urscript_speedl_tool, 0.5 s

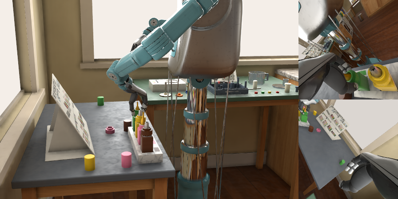R -55 310 2113, 0 100 0, -87 0 -49, 35, tips 16 22 124, 21 72 126, 4 72 125. L -44 463 1484, 0 100 1, -76 0 -65, 35, tips 16 -18 124, 21 -68 125, 4 -67 125. Base. Camera 588, 0 26 96, 100 -1 0

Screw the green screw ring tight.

speedl(in_tool([0.000, 0.000, 0.000, 0.00, 0.00, 0.00]), a=5) # right
rq_move(161) # right
set_thumb([0.000, 0.000, 0.000]) # right
set_index([0.000, 0.000, 0.000]) # right
set_middle([0.000, 0.000, 0.000]) # right
speedl(in_tool([0.002, 0.004, 0.000, 0.00, -0.01, 1.95]), a=5) # left
rq_move(202) # left
set_thumb([0.000, 0.000, 0.000]) # left
set_index([0.000, 0.000, 0.000]) # left
set_middle([0.000, 0.000, 0.000]) # left
set_base([0.000, 0.000, 0.000])
